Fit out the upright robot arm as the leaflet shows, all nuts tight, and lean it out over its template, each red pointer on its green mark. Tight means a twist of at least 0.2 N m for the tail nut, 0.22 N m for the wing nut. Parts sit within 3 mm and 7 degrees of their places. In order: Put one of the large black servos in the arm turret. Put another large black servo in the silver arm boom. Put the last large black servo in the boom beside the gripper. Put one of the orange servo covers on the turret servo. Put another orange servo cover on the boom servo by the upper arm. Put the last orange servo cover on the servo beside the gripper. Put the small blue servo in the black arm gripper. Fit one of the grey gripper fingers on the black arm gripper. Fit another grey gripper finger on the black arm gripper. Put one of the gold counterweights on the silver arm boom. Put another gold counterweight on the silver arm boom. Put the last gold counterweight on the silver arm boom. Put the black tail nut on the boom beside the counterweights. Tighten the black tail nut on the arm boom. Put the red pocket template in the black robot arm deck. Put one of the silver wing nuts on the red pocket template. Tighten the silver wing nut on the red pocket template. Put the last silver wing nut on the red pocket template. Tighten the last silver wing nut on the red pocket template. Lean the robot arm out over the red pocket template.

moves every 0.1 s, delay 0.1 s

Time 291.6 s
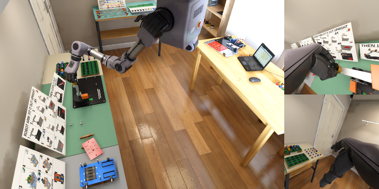C544 R494680641449586502438462568096t515488623i526605624m505606625r484606622l460602603e592691585 L382715505501600500543499590021t515471625i522435626m505435625r488435621l468434609e468676498

L501498500498458499500t503477491i499512495m500506497
L501497500498483499500t505467485i499518493m500508495
L501499500499513499500t504472488i499516494m500508496
L501499500500541498500t504474490i499516495m500509497r500502500l500502500
L501499499501557498500t504474489i499517494
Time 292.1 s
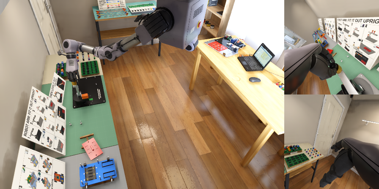C544 R494680641449586502438462568096t515488623i526605624m505606625r484606622l460602603e592691585 L381715505501600499494501600016t514467623i522436625m505436625r488441621l469439609e457664506

L501499499501561499500t504475490i499517495
L501499499501561500500t503476491i499516495
L501499499500562500500t503478492i499514496m500508497
L500499499500562500500t503480493i499512496m500507497
L500499499501561499500t502482494i499511497
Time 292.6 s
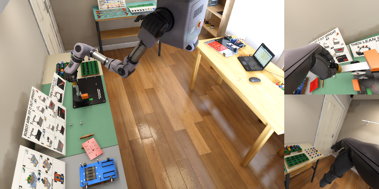C544 R494680641449586501437462568096t515488623i526605624m505606625r484606622l460602603e592691585 L382715505502600499584499554016t515468624i522436625m505437625r488442621l469441609e476683488

L500499499501561499500t502484495m500506498
L500499500501561500500t502485495m500505498
L500499500502561499500i499510497
L500500500502561499500
L500499499502562499500
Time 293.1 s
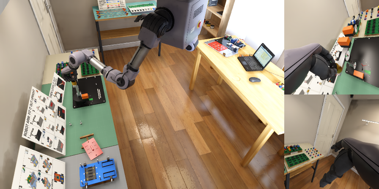C544 R494680641449586501437462568096t515488623i526605624m505606625r484606622l460602603e592691585 L382715505502600498586497449017t515469624i522436625m505437625r488442621l469441609e474682461

L501499499502561499500t501485495
L500499500502562499500t500493498i500504499m500502499
L500500500502560499500t500501500i500499500m500501500
L500499501501543499500m500499500r500499500l500499500
Lt500501500
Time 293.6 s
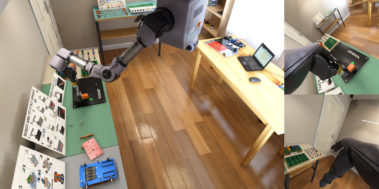C544 R494680641449586502438462568096t515488623i526605624m505606625r484606622l460602603e592691585 L382715504501600498492499400018t515469624i522435625m505436625r488442621l469441609e455667464

L501500500500488499500i500499500m500498500r500498500l500498500
L500500500499459500500t500501500i500498500m500498500r500497500l499497500
L501501500499444500500t500505500i501495500m500495500r499493500l499493500
L501501501500441501500t500506500i501494500m500494500r499489500l498492500
L501500501500440502500i500496500m500496500l498491500
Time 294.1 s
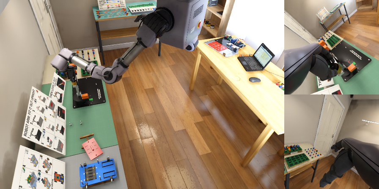C544 R494680641449586501437462568096t515488623i526605624m505606625r484606622l460602603e592691585 L382715504502600498525497403025t515473624i522433625m505433625r488439621l469437609e461672458

L501499501499439502500i500499500
L500499501499441502500r500498500
L499500501499440502500
L500501501499439501500
L500500501498439501500t500499500i500501500m500501500l500501500
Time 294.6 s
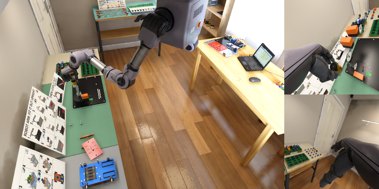C544 R494680641449586502437462568096t515488623i526605624m505606625r484606622l460602603e592691585 L382715504502600500598498478033t515477624i523429625m505429625r487429621l467428609e477684468

L500499501497438501500t500496500i500504500m500504500r500504500l501504500
L500499502497439501500t500492500i500505500m500505500r501507500l501505500
L499499502497440501500t500496500i499505500m500505500r500504500l501505500
L499499501498439501500t500496500i499505500m500505500r500504500l501505500
L499499501498439501500t500497500i500505500m500505500r500504500l501505500
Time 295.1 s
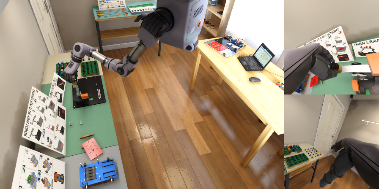C544 R494680641449586502438462568096t515488623i526605624m505606625r484606622l460602603e592691585 L382715505502600500563499577022t515471624i522434626m505434625r488435621l468433609e472680494

L499499500498439500500t500499500i500501500
L500498500498456499500t501489497i500506498m500502499r500505500l501504500
L501498500498480499500t503475491i499513495m500506497
Lt504468486i499517493m500509495
L501499500t503472488i499515494
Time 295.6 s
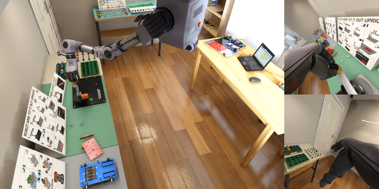C544 R494680641449586502438462568096t515488623i526605624m505606625r484606622l460602603e592691585 L381715505501600499485501599018t515470624i522437625m505437626r488440621l469440609e455661507

Lt503472489i499516495m500509497r500502500l500502500
Lt503474490m500509497
L501499499500501500500t503476491i499515495
L501499500500517500500t503478492i499514496m500508497
L501498500501539500500t502481493i499512496m500507497
L501498500501553500500t502484495i499510497m500506497
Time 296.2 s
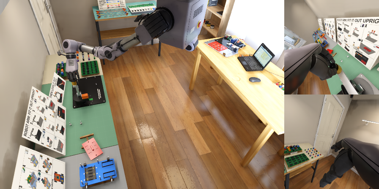C544 R494680641449586502437462568096t515488623i526605624m505606625r484606622l460602603e592691585 L381715505501600499494501600017t515468624i522437625m505437626r488443621l470442609e457664506

L501498500500559500500t501486496i499510497
L501498499500562500500t501487496
L501499499500560500500i499509497m500505498
L501499499500560500500
L501498499501561500500t500486496i499510497m500505498
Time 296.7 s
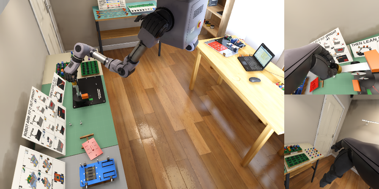C544 R494680641449586501437462568096t515488623i526605624m505606625r484606622l460602603e592691585 L382715505501600499583500555017t516469624i522436626m505437625r488443621l470442609e476683489

L500498499501561500500t500484495i499512497m500506498
L500498499501561499500t500482494i499513496m500507497
L500499500501561499500t501482494
L500499499501561499500t501483494i499512496
L500499499502560499500i499511497
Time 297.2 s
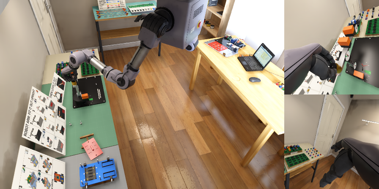C544 R494680641449586501437462568096t515488623i526605624m505606625r484606622l460602603e592691585 L382715505501600497586498450017t515469624i522437626m505437625r488443621l470442609e475682462

L500499499502561498500t502484495i499510497m500506498
L499499499502561499500t501492498i500505499m500503499
L499499500501560499500t501500500i500500499m500500501
L500499501501546499500t500501500i500499500m500499500r500499500l500499500
L500499501501521499500
